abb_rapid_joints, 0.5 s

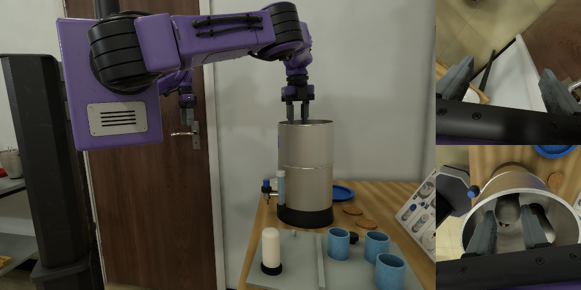R joints 100 7 79 57 70 106 -55, 600 -18 312, 1 0 -100, 94 -33 1, 37. L joints 149 111 46 136 -36 -145 89, 326 385 313, 0 0 -100, 0 100 0, 94. Torso joints 848. Base. Camera 47 -699 398, 35 92 -17, 93 -37 -6
T_ROB_R: MoveAbsJ [99.9,6.9,79.4,57.2,69.7,105.7,-54.9], vmax, fine, tool0;
T_ROB_R: g_MoveTo 36.5;
T_ROB_L: MoveAbsJ [148.7,110.7,45.7,135.5,-35.9,-145.0,89.5], vmax, fine, tool0;
T_ROB_L: g_MoveTo 94.0;
Set_torso [847.5];
Set_base [0.0,0.0,0.0];

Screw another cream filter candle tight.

T_ROB_R: MoveAbsJ [100.3,6.9,77.0,57.4,72.7,103.3,-92.1], vmax, fine, tool0;
T_ROB_R: g_MoveTo 28.6;
T_ROB_L: MoveAbsJ [148.8,110.7,45.7,135.5,-35.9,-145.0,89.4], vmax, fine, tool0;
